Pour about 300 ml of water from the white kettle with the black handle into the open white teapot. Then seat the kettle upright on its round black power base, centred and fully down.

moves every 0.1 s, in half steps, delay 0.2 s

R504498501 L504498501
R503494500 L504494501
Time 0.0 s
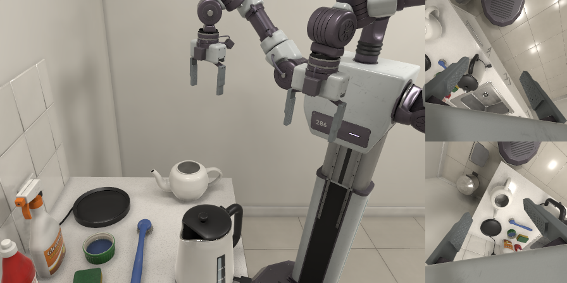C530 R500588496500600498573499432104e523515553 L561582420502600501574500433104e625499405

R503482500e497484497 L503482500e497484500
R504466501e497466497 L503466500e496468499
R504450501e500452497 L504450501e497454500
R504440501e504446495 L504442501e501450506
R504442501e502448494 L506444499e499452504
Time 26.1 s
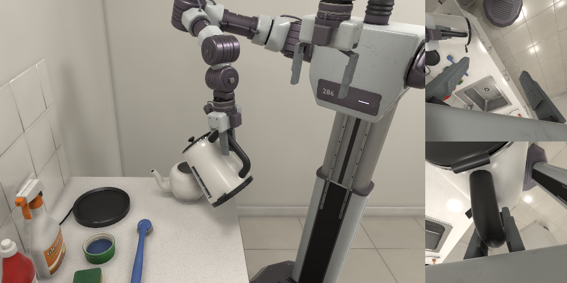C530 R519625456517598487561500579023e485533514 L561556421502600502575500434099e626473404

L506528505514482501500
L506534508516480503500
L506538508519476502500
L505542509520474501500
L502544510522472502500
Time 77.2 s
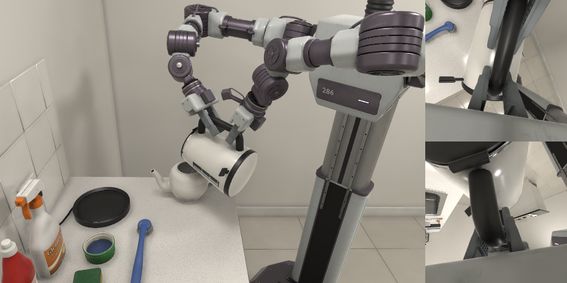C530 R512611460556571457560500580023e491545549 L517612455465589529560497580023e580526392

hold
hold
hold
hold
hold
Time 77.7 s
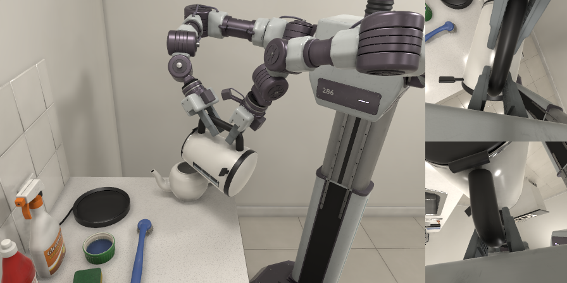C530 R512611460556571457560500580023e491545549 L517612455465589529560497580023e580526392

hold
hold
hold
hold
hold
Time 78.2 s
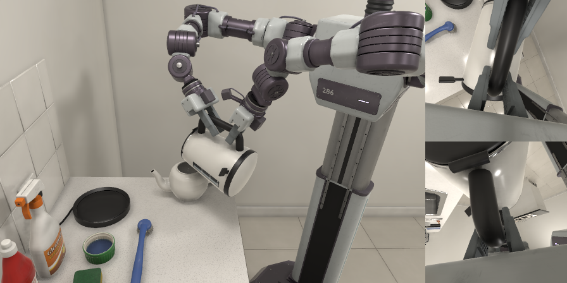C530 R512611460556571457560500580023e491545549 L517612455465589529560497580023e580526392

hold
hold
hold
hold
hold
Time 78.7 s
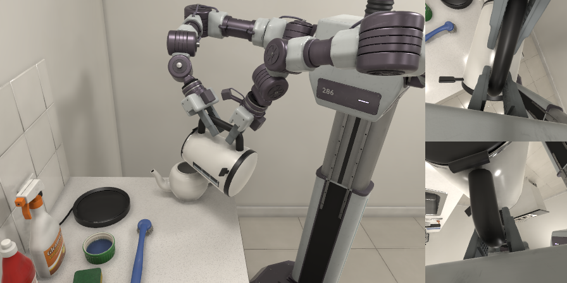C530 R512611460556571457560500580023e491545549 L517612455465589529560497580023e580526392

hold
hold
hold
hold
hold
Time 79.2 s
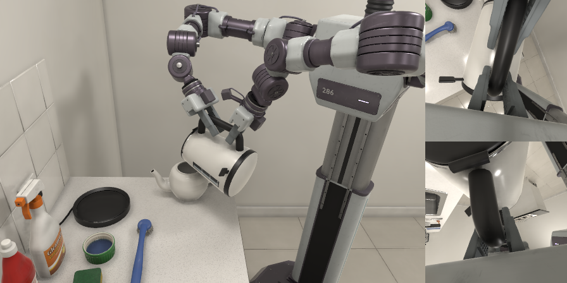C530 R512611460556571457560500580023e491545549 L517612455465589529560497580023e580526392

hold
hold
hold
hold
hold
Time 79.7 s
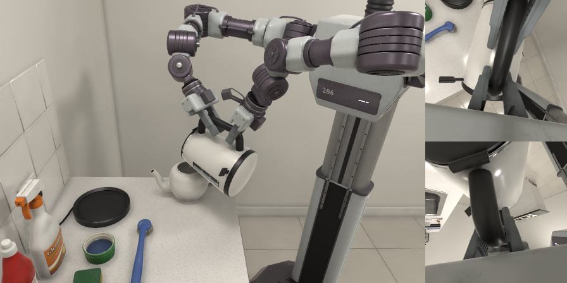C530 R512611460556571457560500580023e491545549 L517612455465589529560497580023e580526392

hold
hold
hold
hold
hold
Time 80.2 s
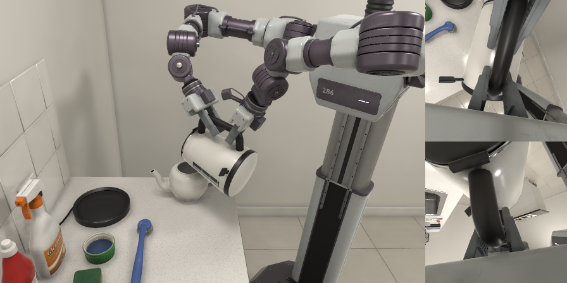C530 R512611460556571457560500580023e491545549 L517612455465589529560497580023e580526392

hold
hold
hold
hold
hold
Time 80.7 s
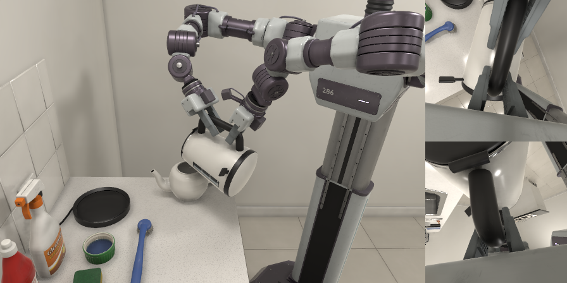C530 R512611460556571457560500580023e491545549 L517612455465589529560497580023e580526392

hold
hold
hold
hold
hold
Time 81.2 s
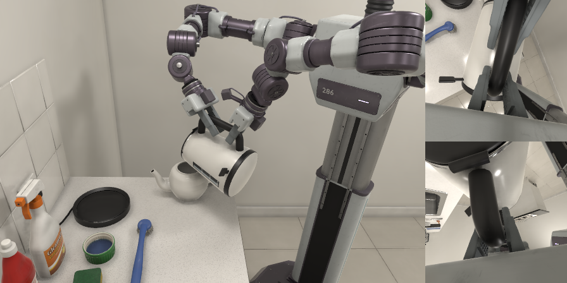C530 R512611460556571457560500580023e491545549 L517612455465589529560497580023e580526392

hold
hold
hold
hold
hold
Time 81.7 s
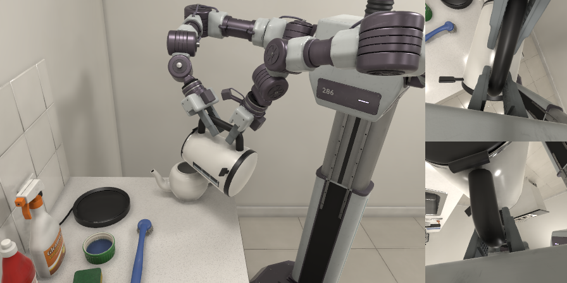C530 R512611460556571457560500580023e491545549 L517612455465589529560497580023e580526392

hold
hold
hold
hold
hold
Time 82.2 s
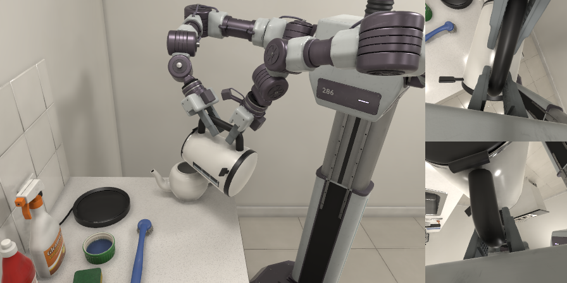C530 R512611460556571457560500580023e491545549 L517612455465589529560497580023e580526392

hold
hold
hold
hold
hold
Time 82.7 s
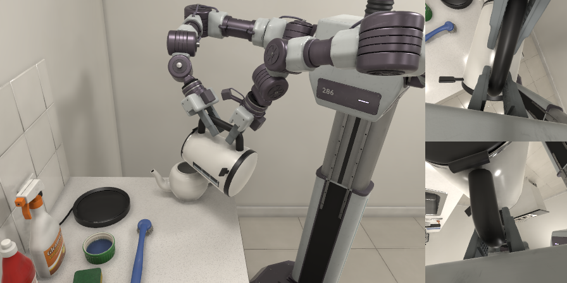C530 R512611460556571457560500580023e491545549 L517612455465589529560497580023e580526392

hold
hold
hold
hold
hold
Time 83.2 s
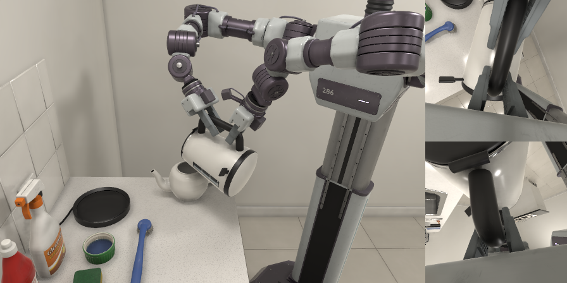C530 R512611460556571457560500580023e491545549 L517612455465589529560497580023e580526392

hold
hold
hold
hold
hold
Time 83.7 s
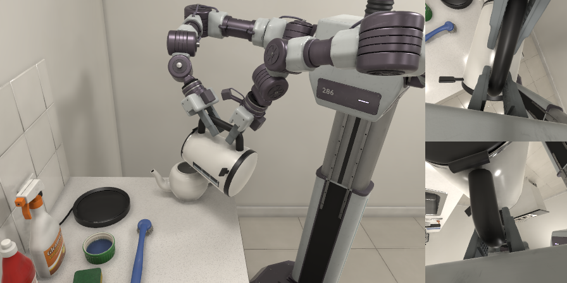C530 R512611460556571457560500580023e491545549 L517612455465589529560497580023e580526392

hold
hold
hold
hold
hold
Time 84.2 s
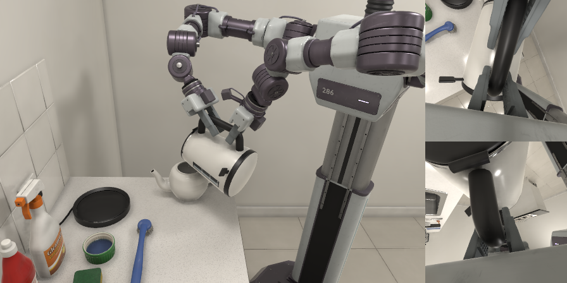C530 R512611460556571457560500580023e491545549 L517612455465589529560497580023e580526392

hold
hold
hold
hold
hold
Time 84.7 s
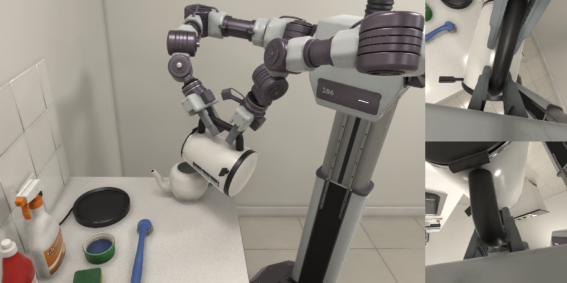C530 R512611460556571457560500580023e491545549 L517612455465589529560497580023e580526392

hold
hold
hold
hold
hold
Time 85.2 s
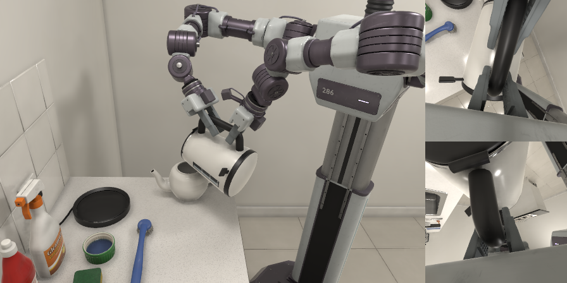C530 R512611460556571457560500580023e491545549 L517612455465589529560497580023e580526392

hold
hold
hold
hold
hold
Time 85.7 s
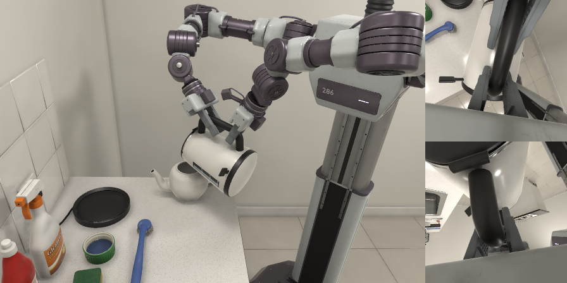C530 R512611460556571457560500580023e491545549 L517612455465589529560497580023e580526392

hold
hold
hold
hold
hold
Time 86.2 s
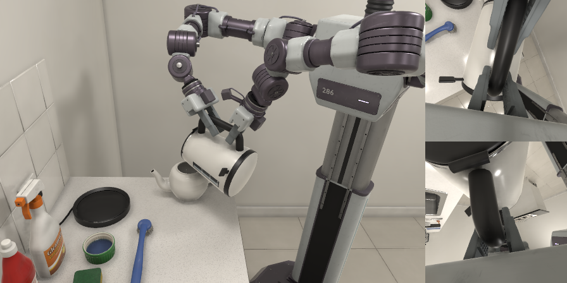C530 R512611460556571457560500580023e491545549 L517612455465589529560497580023e580526392

hold
hold
hold
hold
hold
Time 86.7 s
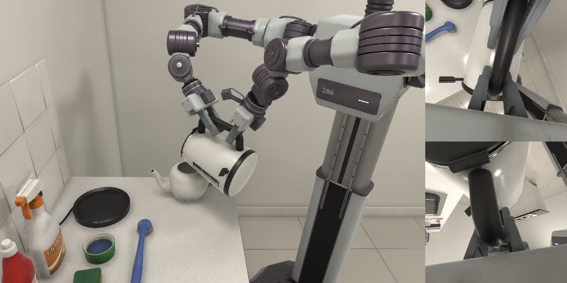C530 R512611460556571457560500580023e491545549 L517612455465589529560497580023e580526392

hold
hold
hold
hold
hold
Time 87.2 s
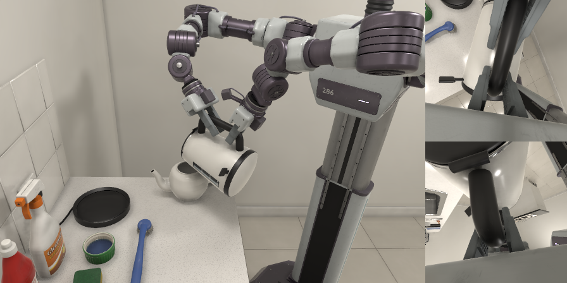C530 R512611460556571457560500580023e491545549 L517612455465589529560497580023e580526392

hold
hold
hold
hold
hold
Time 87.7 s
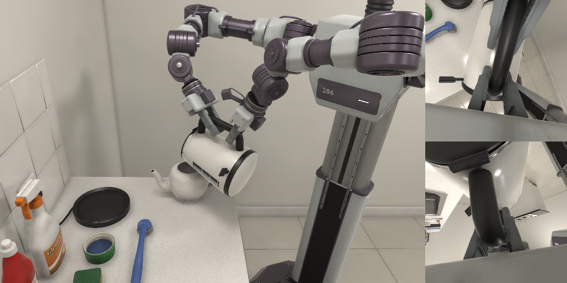C530 R512611460556571457560500580023e491545549 L517612455465589529560497580023e580526392

hold
hold
hold
hold
hold
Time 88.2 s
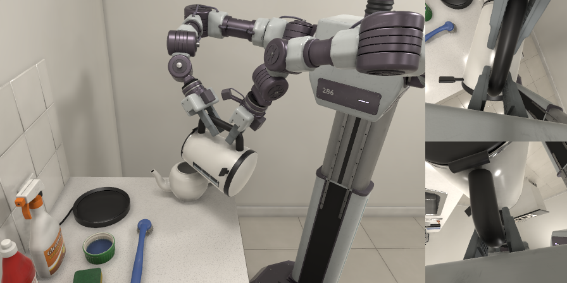C530 R512611460556571457560500580023e491545549 L517612455465589529560497580023e580526392

hold
hold
hold
L506492499500500500500
R500494503
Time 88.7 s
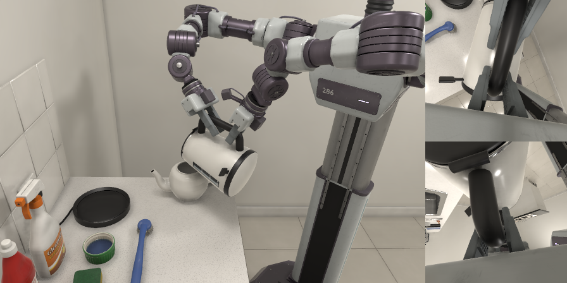C530 R512611460556571457560500580023e491545549 L517612455465589529560497580023e580526392

R500494503498500499500 L503490500498500499500
hold
R502496504500500497500 L504492501498500499500
R502494504 L504492501
R502494504498500499500 L503492500498500499500
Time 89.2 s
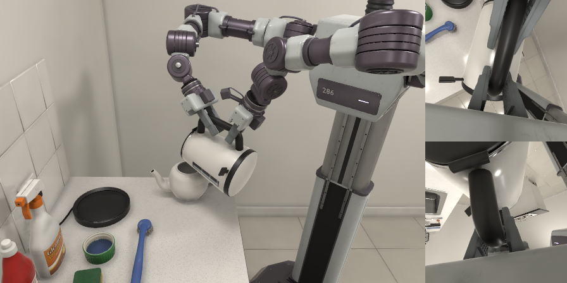C530 R512611460557570457560500580023e491545549 L516612455466590528560497580023e579526393

R502494501498502499500 L503490500
R502494504 L504490501498500499500
R502494504498500499500 L504490501498500499500
R502496504498500499500 L503490503
R500496503 L504490501498500499500
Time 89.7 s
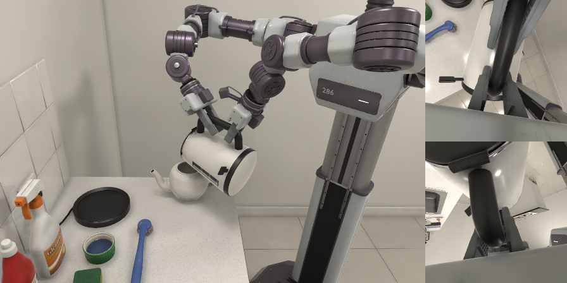C530 R511611461558569456561500579023e492545550 L516611455468590528560497580023e579525394

hold
R502496501498500499500 L504490501498500499500
R503496503 L504490501
R502494504
R502494504501500498500 L503490503500500500500
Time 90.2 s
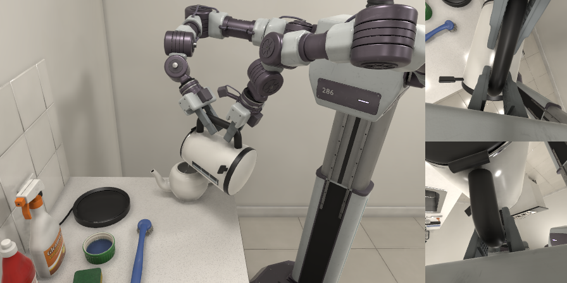C530 R511610461558568456561500580023e492545550 L515611455468591527560497580023e578524395

R502494504 L504490501
R500496503498500499500 L504490501498500499500
R500496503498502499500
L504490501498500499500
R502496504
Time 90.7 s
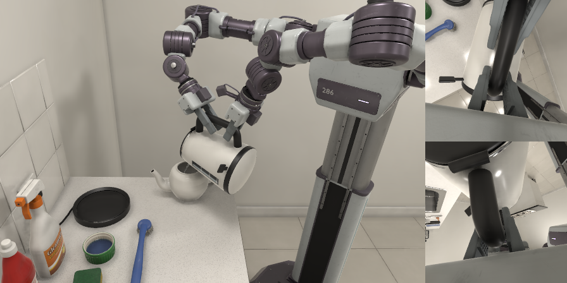C530 R510610461559567455560500580023e492546551 L515611456470592526560497580023e577524397

R500494503498500499500 L504490501498500499500
hold
hold
R503496503
hold
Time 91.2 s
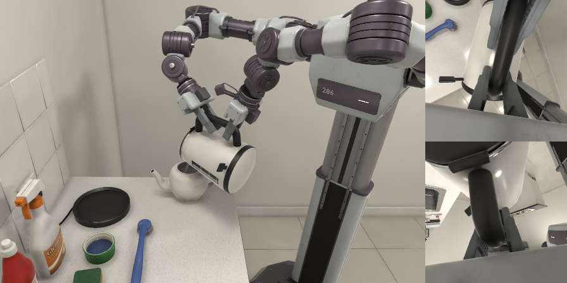C530 R510609462560565454560500580023e492546551 L514610456471592525560497580023e577523398

hold
hold
hold
hold
hold
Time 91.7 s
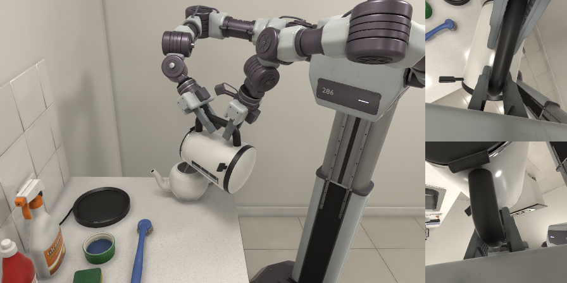C530 R510609462560565454560500580023e492546551 L514610456471592525560497580023e577523398

hold
hold
hold
hold
hold
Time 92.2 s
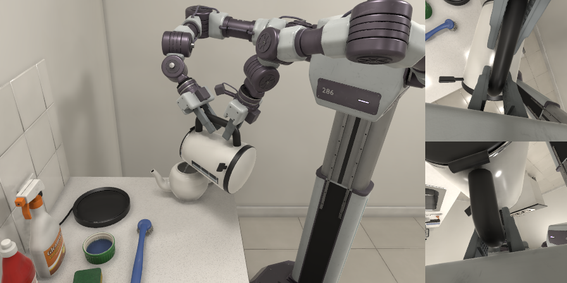C530 R510609462560565454560500580023e492546551 L514610456471592525560497580023e577523398

hold
hold
hold
hold
hold
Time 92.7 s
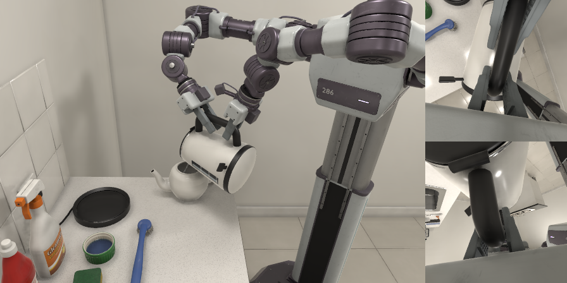C530 R510609462560565454560500580023e492546551 L514610456471592525560497580023e577523398

hold
hold
hold
hold
hold
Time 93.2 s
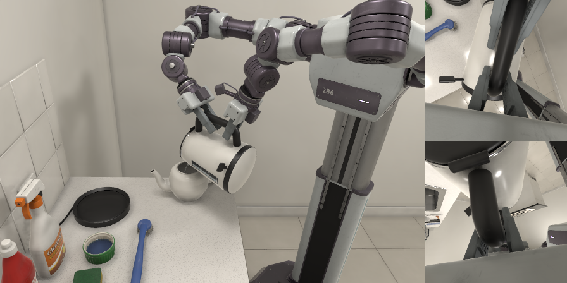C530 R510609462560565454560500580023e492546551 L514610456471592525560497580023e577523398

hold
hold
hold
hold
hold
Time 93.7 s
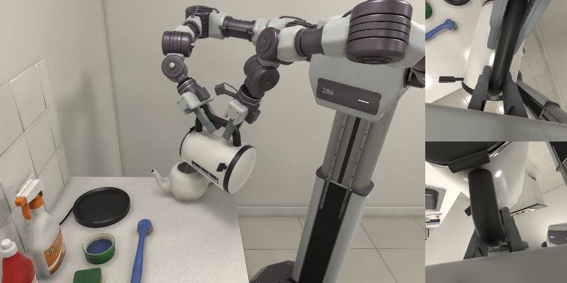C530 R510609462560565454560500580023e492546551 L514610456471592525560497580023e577523398

hold
hold
hold
hold
hold
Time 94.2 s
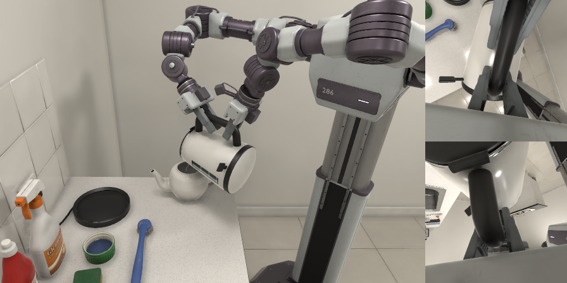C530 R510609462560565454560500580023e492546551 L514610456471592525560497580023e577523398

hold
hold
hold
hold
hold
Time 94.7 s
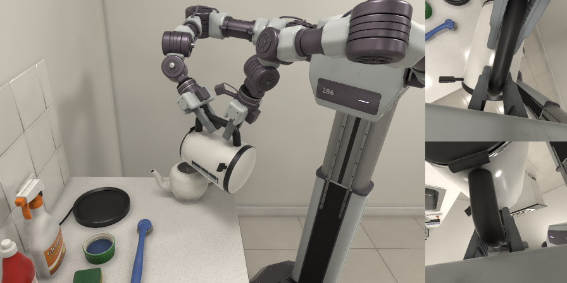C530 R510609462560565454560500580023e492546551 L514610456471592525560497580023e577523398

hold
hold
hold
hold
hold
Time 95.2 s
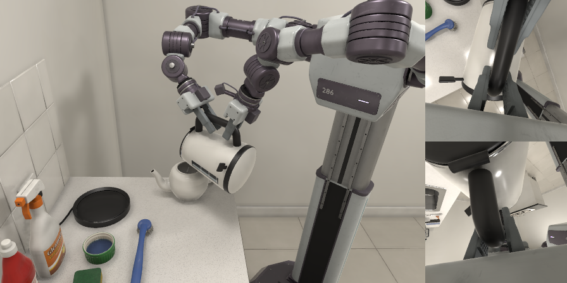C530 R510609462560565454560500580023e492546551 L514610456471592525560497580023e577523398

hold
hold
hold
hold
hold
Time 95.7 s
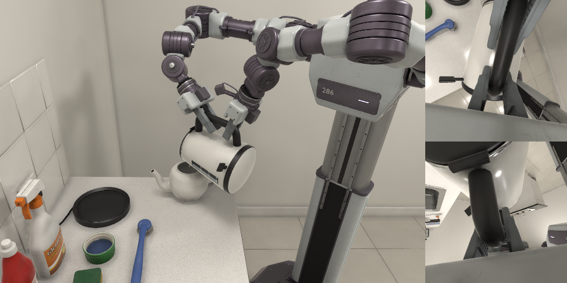C530 R510609462560565454560500580023e492546551 L514610456471592525560497580023e577523398

hold
hold
hold
hold
hold
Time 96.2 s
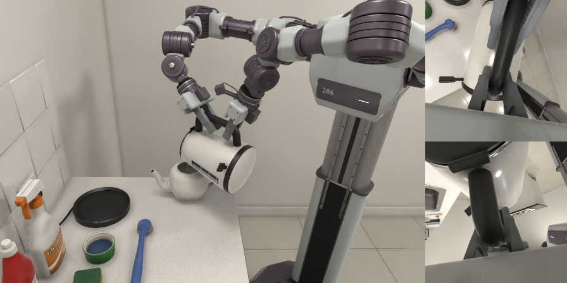C530 R510609462560565454560500580023e492546551 L514610456471592525560497580023e577523398

hold
hold
hold
hold
hold
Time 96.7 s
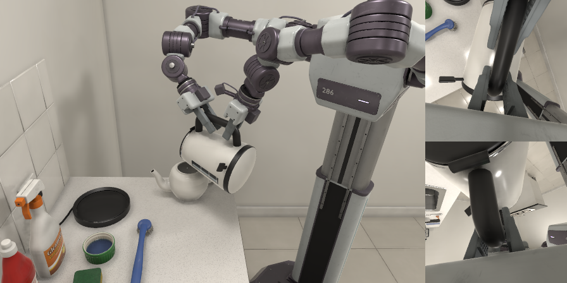C530 R510609462560565454560500580023e492546551 L514610456471592525560497580023e577523398

hold
hold
hold
hold
hold
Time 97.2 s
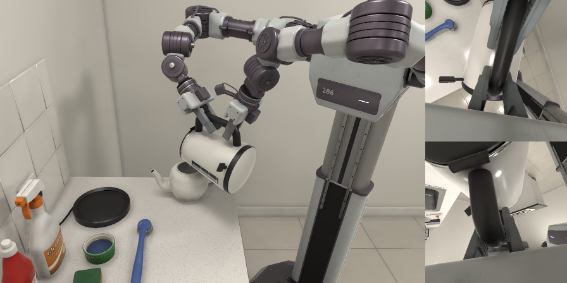C530 R510609462560565454560500580023e492546551 L514610456471592525560497580023e577523398

hold
hold
hold
hold
hold
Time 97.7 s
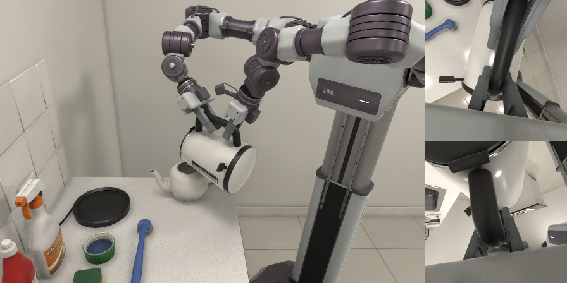C530 R510609462560565454560500580023e492546551 L514610456471592525560497580023e577523398

hold
hold
hold
hold
hold
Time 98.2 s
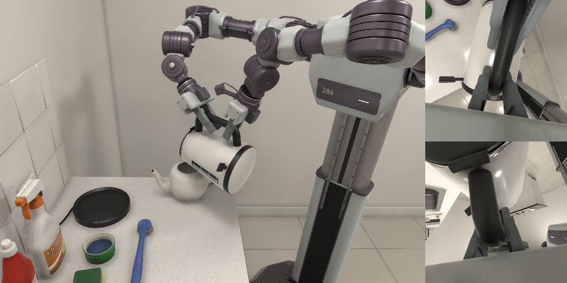C530 R510609462560565454560500580023e492546551 L514610456471592525560497580023e577523398

hold
hold
hold
hold
hold
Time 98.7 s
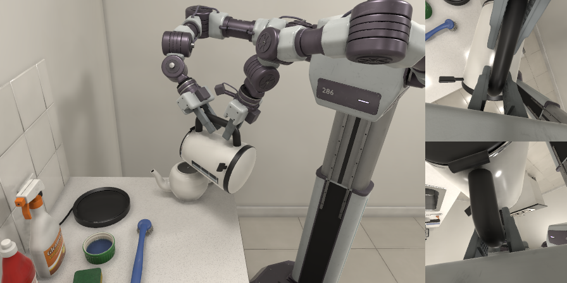C530 R510609462560565454560500580023e492546551 L514610456471592525560497580023e577523398

hold
hold
hold
hold
hold
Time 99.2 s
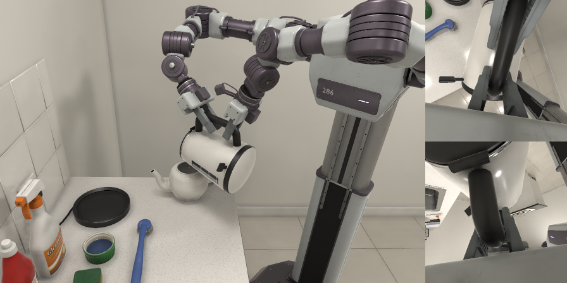C530 R510609462560565454560500580023e492546551 L514610456471592525560497580023e577523398

hold
hold
hold
hold
hold
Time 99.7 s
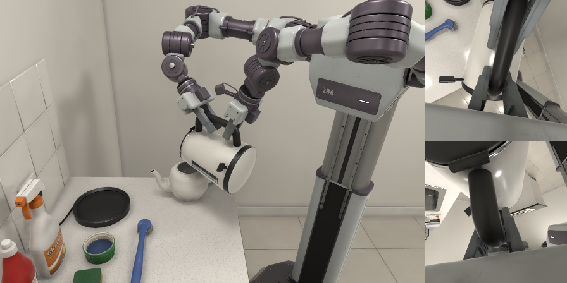C530 R510609462560565454560500580023e492546551 L514610456471592525560497580023e577523398

hold
hold
hold
hold
hold
